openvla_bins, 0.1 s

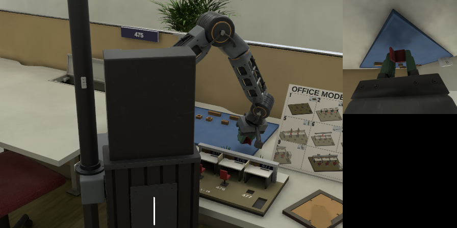R 278 88 1728, -20 63 75, -95 7 -31, 27. Base. Camera 812, 0 -92 -39

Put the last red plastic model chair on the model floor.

126 117 119 125 136 143 0 128 128 128
